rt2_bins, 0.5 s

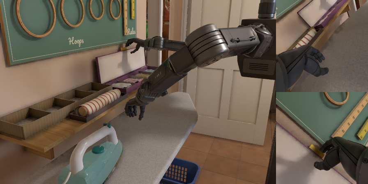R 810 -140 1167, 76 4 -64, 64 3 77, 40, tips 13 13 104, 18 66 105, 3 66 105, -11 66 102, -23 68 92. L 477 340 952, 10 -12 -99, -91 39 -14, 26, tips 12 -20 104, 18 -59 105, 3 -59 105, -11 -59 102, -24 -60 92. Base. Camera -2 1170 1366, 47 -83 -30, -87 -50 0

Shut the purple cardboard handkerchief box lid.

0 135 129 126 128 128 128 126 128 128 128 128 128 128 128 128 128 128 128 128 128 128 128 128 128 128 128 128 128 173 128 128 128 128 128 128 128 128 128 128 128 128 128 128 128 128 128 128
